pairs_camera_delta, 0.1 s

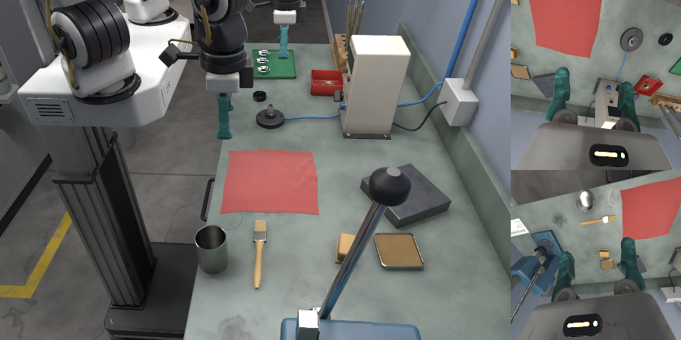R -49 -86 636, -2 76 65, -2 -65 76, 69. L 66 -291 913, 1 75 67, 6 -67 74, 72. Camera 704, -1 -75 -67

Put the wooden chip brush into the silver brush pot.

R: position x=+9 y=+28 z=+31 rotation rx=-4.1 ry=-13.1 rz=-5.6 grip=-3 | L: position x=+0 y=+0 z=+0
